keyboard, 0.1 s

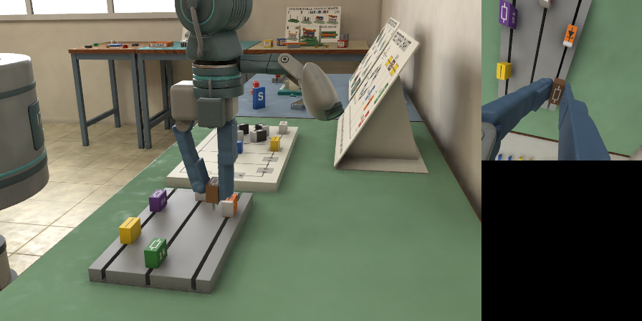R -33 255 634, 0 100 0, 98 0 -21, 17. Base. Camera 356, -1 32 95, 100 2 0

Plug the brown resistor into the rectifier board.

> d7 w27 x17
